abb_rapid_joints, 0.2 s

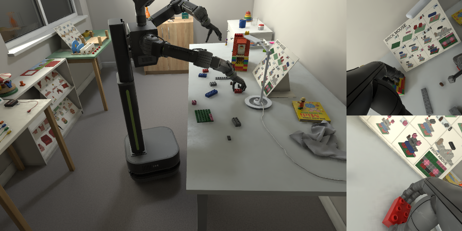R joints 79 36 -109 76 45 -50 83, 640 -237 759, 0 0 -100, 95 -30 0, 42, tips 13 10 105, 20 65 105, 5 65 105, -8 34 51, -18 33 46. L joints 116 11 -98 96 78 -81 86, 516 -58 1070, 0 0 -100, -100 0 0, 81, tips 13 10 103, 18 -89 104, 3 -90 105, -11 -90 102, -24 -88 86. Torso joints 670. Base. Camera -93 -1553 1527, 16 82 -55, 97 -23 -6
T_ROB_R: MoveAbsJ [79.1,36.2,-109.3,75.7,44.7,-50.3,83.4], vmax, fine, tool0;
T_ROB_R: g_MoveTo 42.3;
T_ROB_R: Set_thumb [12.7,10.4,104.6];
T_ROB_R: Set_index [19.6,65.2,105.3];
T_ROB_R: Set_middle [5.2,65.4,105.2];
T_ROB_R: Set_ring [-8.1,33.8,51.1];
T_ROB_R: Set_little [-17.6,33.3,46.0];
T_ROB_L: MoveAbsJ [116.3,10.9,-98.4,95.5,78.3,-80.9,86.4], vmax, fine, tool0;
T_ROB_L: g_MoveTo 80.6;
T_ROB_L: Set_thumb [12.6,10.3,103.3];
T_ROB_L: Set_index [17.7,-89.0,104.3];
T_ROB_L: Set_middle [3.3,-89.5,105.2];
T_ROB_L: Set_ring [-10.5,-90.1,102.1];
T_ROB_L: Set_little [-23.7,-87.9,85.7];
Set_torso [670.4];
Set_base [0.0,0.0,0.0];

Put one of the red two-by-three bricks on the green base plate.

T_ROB_R: MoveAbsJ [81.1,36.7,-110.6,77.2,45.9,-50.8,83.7], vmax, fine, tool0;
T_ROB_R: g_MoveTo 27.8;
T_ROB_R: Set_thumb [13.7,19.8,103.6];
T_ROB_R: Set_index [19.6,59.7,104.3];
T_ROB_R: Set_middle [5.2,59.8,104.1];
T_ROB_R: Set_ring [-8.1,33.8,49.8];
T_ROB_R: Set_little [-17.5,33.4,44.2];
T_ROB_L: MoveAbsJ [116.4,10.9,-98.3,95.5,78.4,-81.0,86.3], vmax, fine, tool0;
Set_torso [669.0];
Set_base [-0.1,-0.1,0.0];
